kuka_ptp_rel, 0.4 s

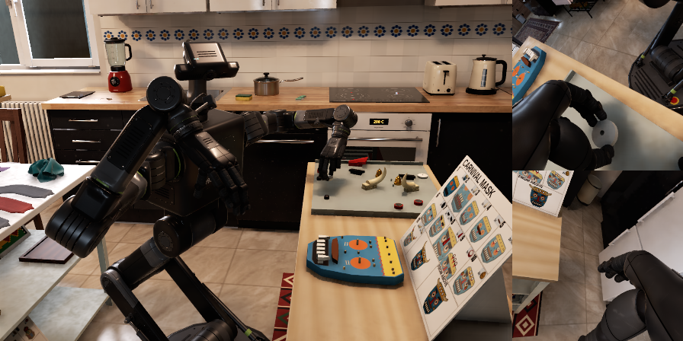R joints 90 67 -29 118 -96 114 -139, 380 -349 292, 0 0 -100, 100 0 0, 96, tips 15 -12 123, 21 106 124, 4 106 125, -13 107 122, -28 104 102. L joints 126 110 -111 113 121 -96 -80, 238 428 62, 0 1 -100, -2 100 1, 31, tips 15 -23 124, 24 -69 125, 7 -69 125, -10 -42 57, -22 -41 52. Torso joints 219. Base. Camera 915 -985 651, -54 77 -34, 82 57 -3

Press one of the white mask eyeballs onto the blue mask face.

R: PTP_REL {A1 0.05, A2 0.02, A3 0.04, A4 0.08, A5 0.07, A6 0.05, A7 0.07}
L: PTP_REL {A1 -2.75, A2 -16.09, A3 -1.81, A4 3.33, A5 3.51, A6 14.94, A7 10.29}
L: GRIP(16.5)
L: SET_thumb({thumb_x 0.8, thumb_y -1.2, thumb_z 0.6})
L: SET_ring({ring_x -0.4, ring_y -1.2, ring_z -0.8})
L: SET_little({little_x -0.3, little_y -1.0, little_z -0.9})
